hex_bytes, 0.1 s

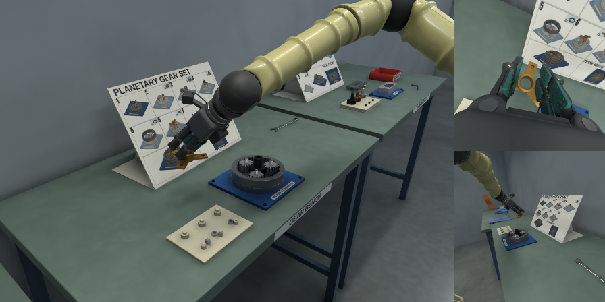R -105 374 789, -57 72 40, 57 0 82, 35. Base. Camera 530, 0 44 90, 100 0 0

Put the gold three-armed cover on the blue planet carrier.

7738D677880B7FF7F3FFB800800800
